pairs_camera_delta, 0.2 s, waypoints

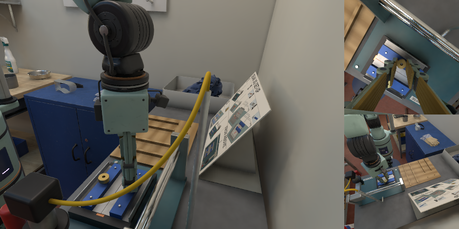R -103 157 491, -6 90 44, 18 44 -88, 26. Camera 439, 5 -90 -44

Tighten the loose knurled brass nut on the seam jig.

position x=+0 y=-1 z=+0 rotation rx=+0.0 ry=+0.5 rz=+0.1 grip=+20
